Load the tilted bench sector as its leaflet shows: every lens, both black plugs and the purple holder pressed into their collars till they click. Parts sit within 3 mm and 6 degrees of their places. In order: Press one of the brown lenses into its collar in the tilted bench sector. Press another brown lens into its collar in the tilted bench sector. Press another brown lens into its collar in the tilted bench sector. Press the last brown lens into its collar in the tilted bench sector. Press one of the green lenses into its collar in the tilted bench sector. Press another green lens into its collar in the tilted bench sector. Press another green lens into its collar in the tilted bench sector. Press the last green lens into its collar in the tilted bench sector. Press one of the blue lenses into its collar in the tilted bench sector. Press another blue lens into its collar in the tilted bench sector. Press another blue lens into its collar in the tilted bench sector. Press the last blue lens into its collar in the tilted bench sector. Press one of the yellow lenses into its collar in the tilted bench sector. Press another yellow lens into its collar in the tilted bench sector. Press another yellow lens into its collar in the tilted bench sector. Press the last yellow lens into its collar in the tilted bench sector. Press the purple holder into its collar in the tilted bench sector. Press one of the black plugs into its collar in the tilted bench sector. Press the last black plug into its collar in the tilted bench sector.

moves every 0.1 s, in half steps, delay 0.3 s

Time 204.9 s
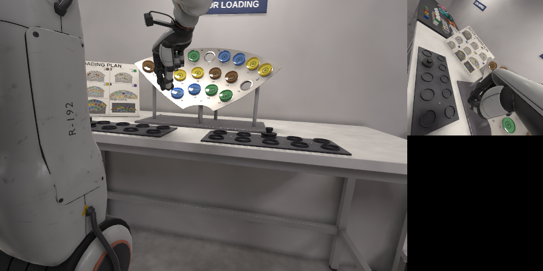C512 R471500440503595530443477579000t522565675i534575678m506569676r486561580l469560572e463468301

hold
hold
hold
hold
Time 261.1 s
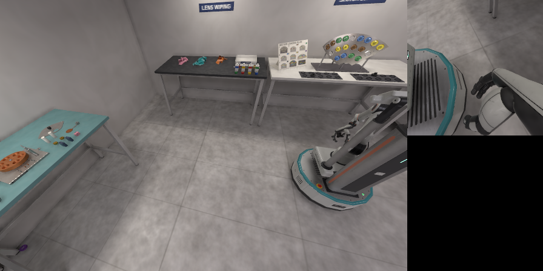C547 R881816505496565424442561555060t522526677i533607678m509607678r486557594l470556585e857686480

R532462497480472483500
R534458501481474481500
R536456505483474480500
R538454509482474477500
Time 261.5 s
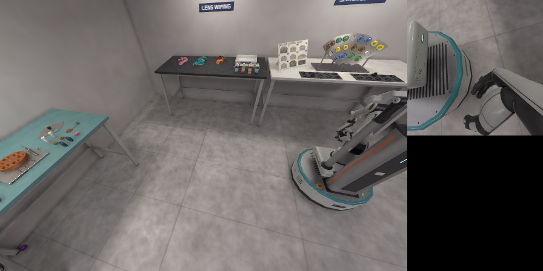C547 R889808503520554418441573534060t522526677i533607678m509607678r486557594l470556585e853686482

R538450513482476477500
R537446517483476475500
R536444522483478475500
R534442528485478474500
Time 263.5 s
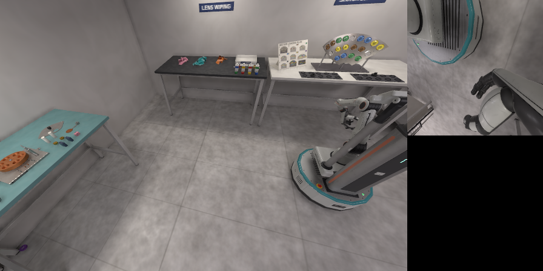C547 R897772523569513429477597496060t522526677i533607678m509607678r486557594l470556585e835683487

R397496518511508518500
R397494518511508518500
R394490516510510520500
R395488514509508522500
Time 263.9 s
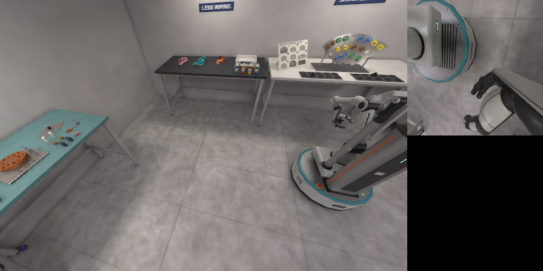C547 R877772527563527427465594505060t522526677i533607678m509607678r486557594l470556585e831681485

R396486513507508520500
R394484509506508522500
R396480505506508522500
R396478503506506522500
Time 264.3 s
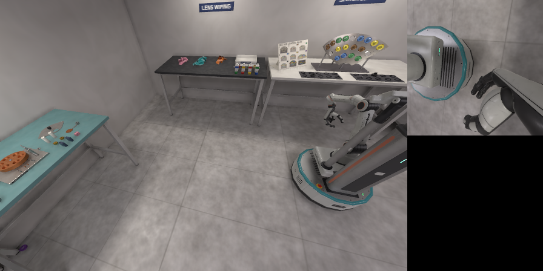C547 R850771531554542427451586513060t522526677i533607678m509607678r486557594l470556585e824678482

R398476499506506522500
R398474497503506522500
R399472495503506522500
R398468494502506524500
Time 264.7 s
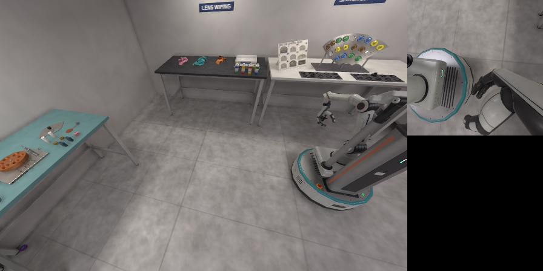C547 R826767532544553427439577519060t522526677i533607678m509607678r486557594l470556585e819676479

R400464491501504523500
R401462486501504523500
R403460483499504524500
R405456480499504524500
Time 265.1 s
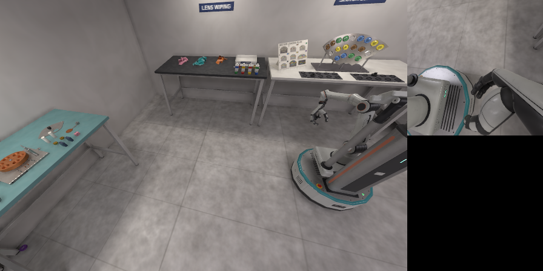C547 R803761531534560427428566521060t522526677i533607678m509607678r486557594l470556585e816674475

R407456478498504523500
R409452475498502523500
R411450472497502525500
R414448468497502525500
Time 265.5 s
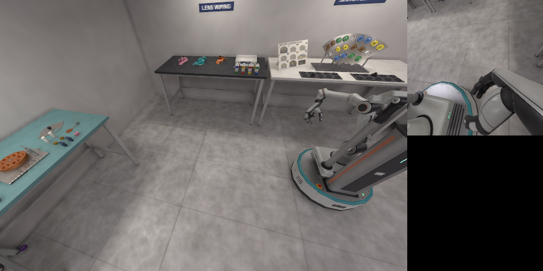C547 R781752527523564426418553521060t522526677i533607678m509607678r486557594l470556585e813672471

R415444467495500524500
R417442464494500525500
R421440462494500525500
R427438458492500524500
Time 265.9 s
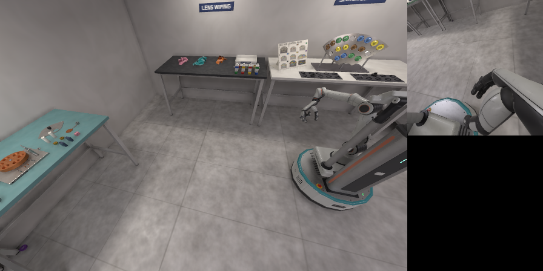C547 R764743521513565425411541520060t522526677i533607678m509607678r486557594l470556585e811671468

R429436455492498524500
R433434453492498524500
R439434455491498523500
R451444461491498518500
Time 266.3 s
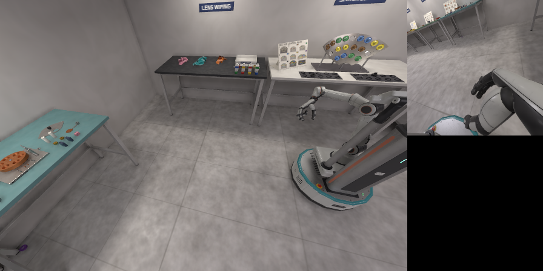C547 R744728511503562422404524515060t522526677i533607678m509607678r486557594l470556585e809669463

R465458469494498515500
R483476482
R495492494498502503500
hold
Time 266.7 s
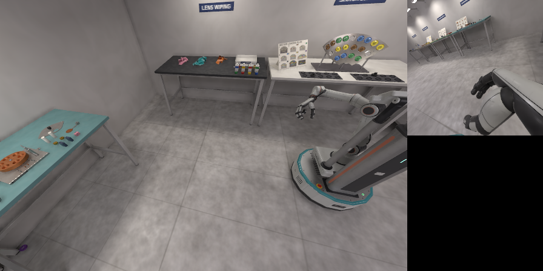C547 R733717503498559419401513512060t522526677i533607678m509607678r486557594l470556585e808669460

hold
R503498500
hold
B501501501
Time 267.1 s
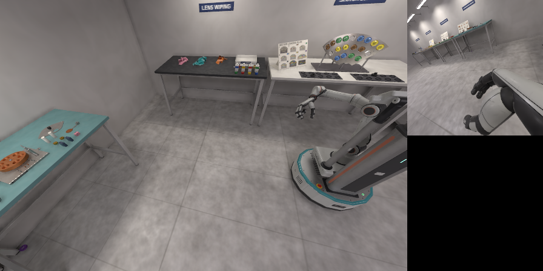C547 R731715501496558418401510512060t522526677i533607678m509607678r486557594l470556585e809668459

B502504505
B504509512
B507515518
B510520524
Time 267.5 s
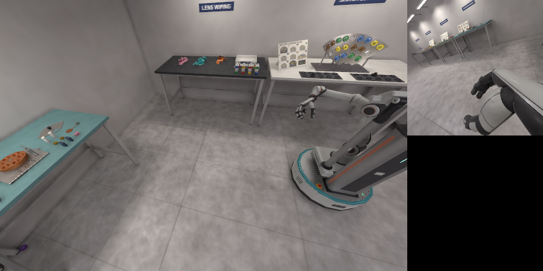C547 R731715501496557418401510512060t522526677i533607678m509607678r486557594l470556585e808668459

B512525529
B513529535
B515533541
B517538546
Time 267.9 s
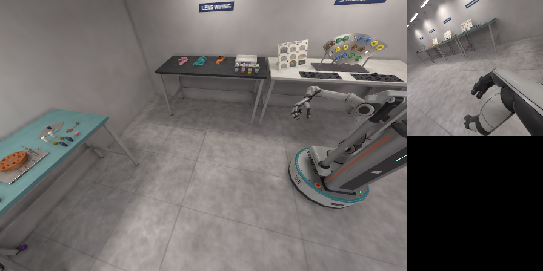C547 R720715501501557418401510506060t522526677i533607678m509607678r486557594l470556585e802668463

B519543551
B520547556
B521550561
B522552564
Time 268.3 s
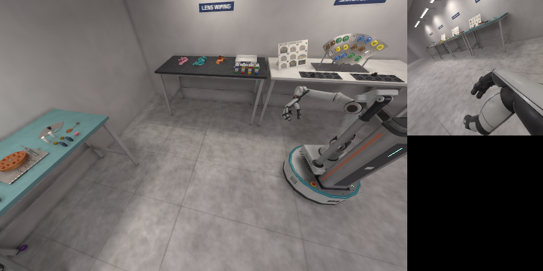C547 R697715499512557419401510493060t522526677i533607678m509607678r486557594l470556585e784668471

B524556567
B525559571
B526562574
B526564577
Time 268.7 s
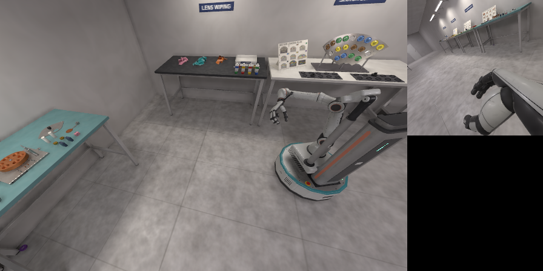C547 R665715489527557423404510474060t522526677i533607678m509607678r486557594l470556585e756668478

B527565578
B527565579
B527567580
B528568581
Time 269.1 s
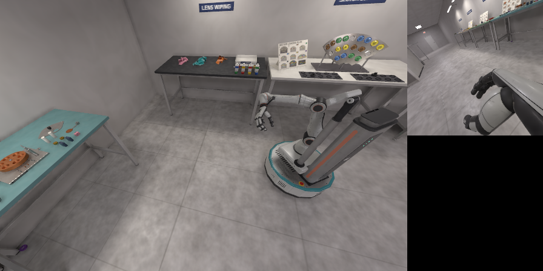C547 R629715470544557431413510453060t522526677i533607678m509607678r486557594l470556585e721668480

B528568581
B527567580
B527566579
B527565579
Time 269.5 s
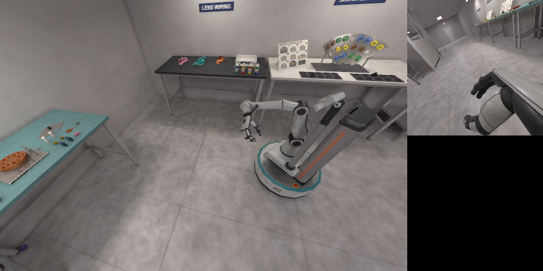C547 R596715441560557444427510433060t522526677i533607678m509607678r486557594l470556585e683668473

B526564577
B526563576
B525559571
B525557569
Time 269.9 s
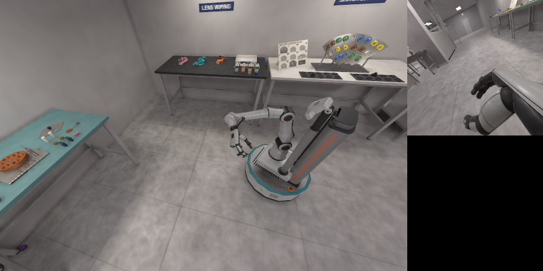C547 R572715405572557460446510417060t522526677i533607678m509607678r486557594l470556585e648668457

B523554565
B521551561
B520547557
B519543553
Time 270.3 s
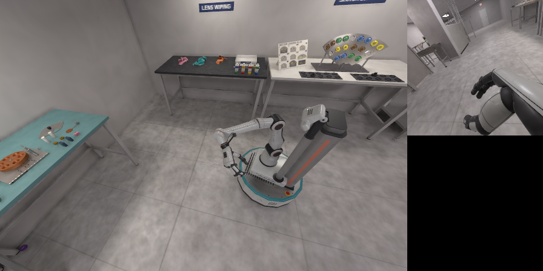C547 R557715364579557479467510406060t522526677i533607678m509607678r486557594l470556585e615668430

B518540549
B516536544
B514531538
B512526531
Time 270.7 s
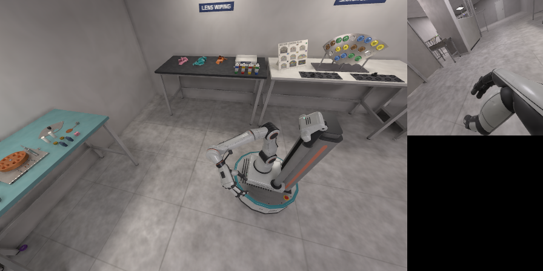C547 R553715335581557492483510402060t522526677i533607678m509607678r486557594l470556585e599668410

B510521526
B508516521
B506511514
B503507508
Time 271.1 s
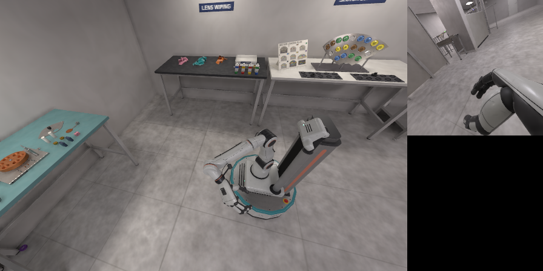C547 R552715319582557500492510401060t522526677i533607678m509607678r486557594l470556585e593668399

B502503503
B503500501
B508500501
B513501502
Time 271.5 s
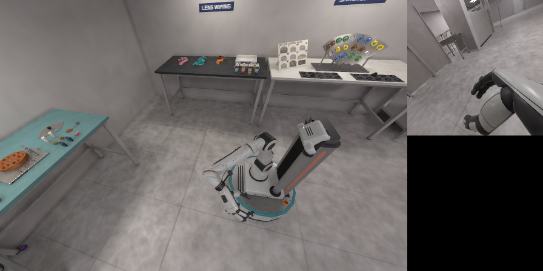C547 R553715312582557503496510401060t522526677i533607678m509607678r486557594l470556585e589668392

B517501504
B521501505
B526502506
B531502507
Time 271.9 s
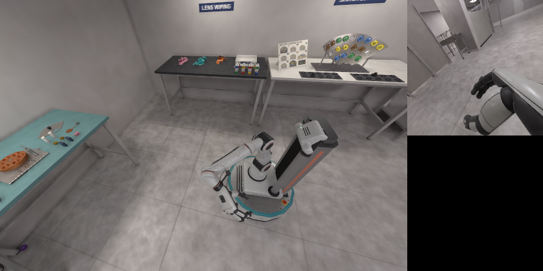C547 R549715312582557503496510401060t522526677i533607678m509607678r486557594l470556585e586668393

B535502509
B538503509
B542504510
B546504511
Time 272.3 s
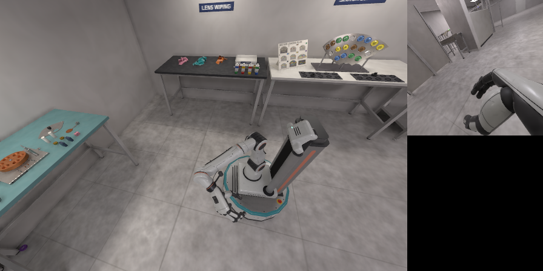C547 R537715312582557505499510401060t522526677i533607678m509607678r486557594l470556585e572668393

B550503512
B553504513
B556504514
B559505514
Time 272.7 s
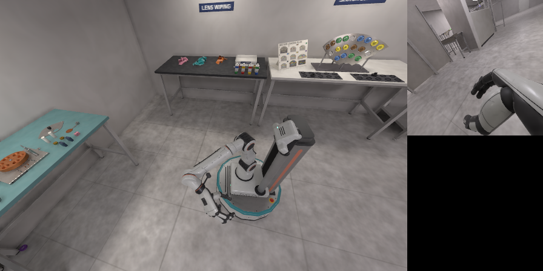C547 R523715311582558507502510401060t522526677i533607678m509607678r486557594l470556585e557668393

B563505515
B564505515
B567505516
B569506516
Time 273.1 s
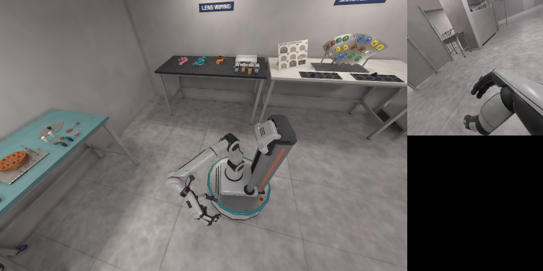C547 R499715309581557511506510401060t522526677i533607678m509607678r486557594l470556585e526668392

B569506517
B571506517
B573506517
B575506518
